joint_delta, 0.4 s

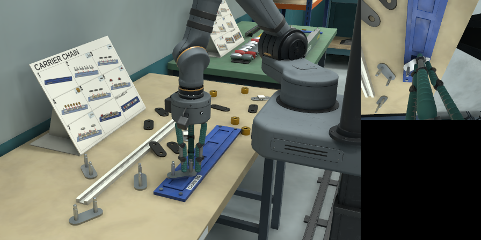R joints 51 -106 34 128 -5 21 85, 326 115 890, -1 -1 -100, -60 -80 1, 26. Torso joints 799. Base. Camera -92 1107 1471, 38 -84 -39, -91 -41 0

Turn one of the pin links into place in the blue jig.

R504496514500504482505499
